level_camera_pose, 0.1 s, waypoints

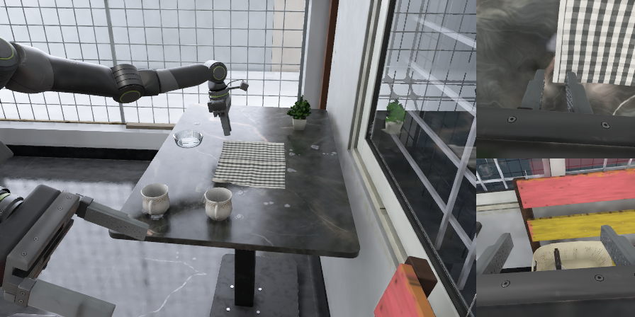R -123 298 314, 92 38 -6, -6 0 -100, 110. L -33 547 1235, 20 98 -3, -9 -1 -100, 26. Camera 1288, 0 47 88, 100 -1 0
R469574328592538494494500400110 L492637559520598497491499400026

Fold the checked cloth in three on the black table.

R469575328592539494494501400110 L492642558517598495491496400026
